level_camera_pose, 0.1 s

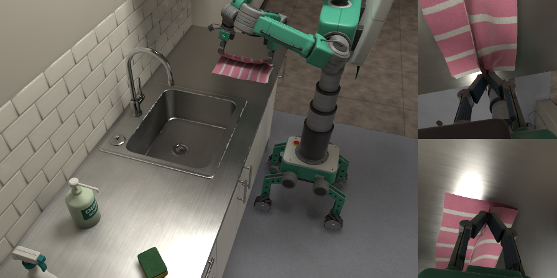R 60 1044 1789, -19 98 7, 32 0 95, 3. L 305 1048 1693, -7 100 3, 32 -1 95, 4. Base. Camera 1124, 0 69 73, 100 1 0
R515761697481598507532500595003 L576762673493600503532499595004 B500500500

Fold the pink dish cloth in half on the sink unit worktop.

R513764692480598507532500595000 L575765668493600502532500595000
